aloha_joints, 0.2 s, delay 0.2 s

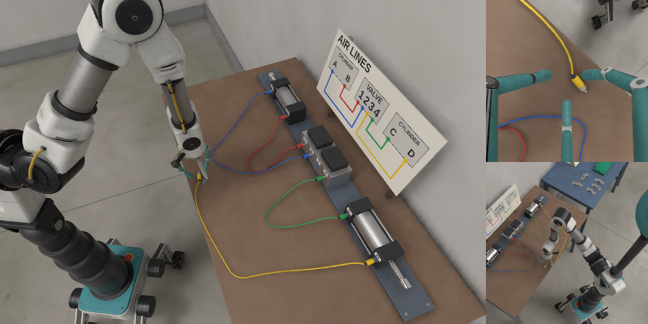R joints 158 32 129 140 7 1 78, 251 -438 54, 0 -1 -100, 79 61 0, 49, tips 0 -31 200, 27 15 200, -26 15 199. Torso joints 393. Base. Camera -312 -689 968, 56 10 -82, 11 -99 -4
[2.749, 0.553, 2.252, 2.444, 0.124, 0.013, 1.354, 0.28, 0.000, -0.031, 0.200, 0.027, 0.015, 0.200, -0.026, 0.015, 0.199, 0.393, 0.000, 0.000, 0.000]

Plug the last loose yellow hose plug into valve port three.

[2.749, 0.559, 2.257, 2.441, 0.124, 0.017, 1.351, 0.28, 0.000, -0.031, 0.200, 0.027, 0.015, 0.200, -0.026, 0.015, 0.199, 0.393, 0.000, 0.000, 0.000]
